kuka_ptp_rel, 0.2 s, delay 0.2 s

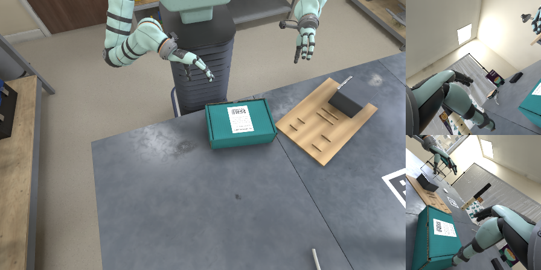R joints 24 31 -16 135 60 -76 28, 445 -79 969, 37 36 -86, 61 60 51, 81, tips 13 -10 103, 18 89 104, 3 90 105. L joints 11 91 -26 136 -33 -35 128, 466 255 996, 69 -31 -65, -59 27 -76, 81, tips 13 11 103, 18 -89 104, 3 -90 105. Torso joints 227. Base. Camera 928 -170 1483, -47 9 -88, 22 97 -2

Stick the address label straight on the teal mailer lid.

R: PTP_REL {A1 -3.08, A2 0.90, A3 4.00, A4 2.85, A5 1.55, A6 0.24, A7 -0.09}
